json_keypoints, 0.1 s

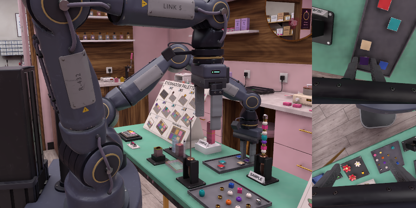R 323 -206 293, 0 0 -100, 0 100 0, 110. L 604 184 27, 0 0 -100, -47 88 0, 28. Base. Camera 134 -828 451, 12 97 -19, 99 -12 -2
{"right": {"points": [323.2, -206.1, 412.5, 323.0, -271.2, 292.6, 322.9, -141.2, 292.5]}, "left": {"points": [604.1, 183.7, 146.9, 592.7, 204.7, 26.9, 615.3, 162.3, 26.9]}, "base": [0.0, 0.0, 0.000]}

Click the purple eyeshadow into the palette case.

{"right": {"points": [322.9, -206.0, 412.5, 322.9, -271.1, 292.6, 322.8, -141.1, 292.5]}, "left": {"points": [604.4, 184.0, 142.4, 593.0, 205.1, 22.4, 615.6, 162.6, 22.4]}}
